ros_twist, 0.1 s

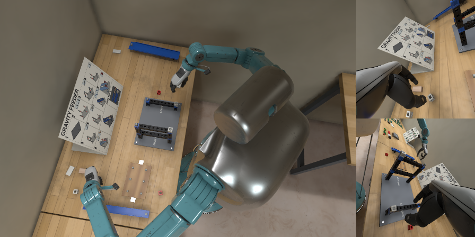R 410 -139 210, 0 0 -100, 25 97 0, 21, tips 15 22 125, 15 73 125, 6 43 74. L 422 430 144, 0 0 -100, -94 33 0, 21, tips 15 -21 124, 16 -72 126, 6 -43 74. Base. Camera 90 343 1282, 19 -31 -93, -78 -63 5

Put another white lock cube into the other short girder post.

right_twist: {linear: {x: 0.000, y: 0.000, z: 0.000}, angular: {x: 0.00, y: 0.00, z: 0.00}}
right_gripper: {position: 0.022}
right_thumb: {thumb_x: 0.000, thumb_y: 0.000, thumb_z: 0.000}
right_index: {index_x: 0.000, index_y: 0.000, index_z: 0.000}
right_middle: {middle_x: 0.000, middle_y: 0.000, middle_z: 0.000}
left_twist: {linear: {x: 0.047, y: 0.023, z: -0.159}, angular: {x: 0.00, y: 0.00, z: 0.00}}
left_gripper: {position: 0.022}
left_thumb: {thumb_x: 0.000, thumb_y: 0.000, thumb_z: 0.000}
left_index: {index_x: 0.000, index_y: 0.000, index_z: 0.000}
left_middle: {middle_x: 0.000, middle_y: 0.000, middle_z: 0.000}
cmd_vel: {linear: {x: 0.000, y: 0.000}, angular: {z: 0.00}}
